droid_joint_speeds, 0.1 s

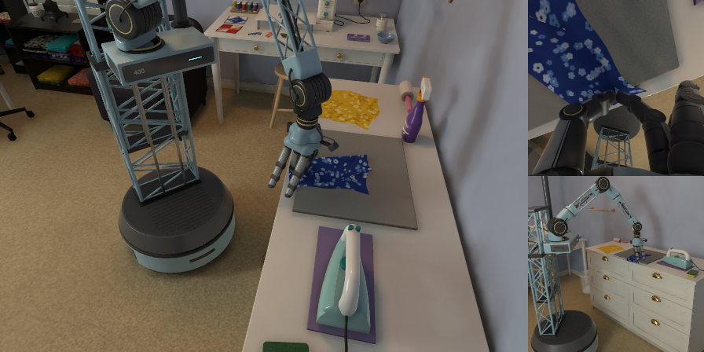R joints -32 49 -16 99 23 36 75, 702 246 271, -1 2 -100, 29 -96 -3, 0, tips 0 -12 177, 30 110 169, 0 9 179, -30 113 167. Torso joints 594. Camera 1306 -297 978, -62 41 -68, 54 84 1

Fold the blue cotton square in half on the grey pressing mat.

[0.05, 0.07, -0.09, -0.01, 0.20, 0.00, 0.32, 1.00, 0.000, 0.000, 0.000, 0.000, 0.000, 0.000, 0.000, 0.000, 0.000, 0.000, 0.000, 0.000, 0.000]
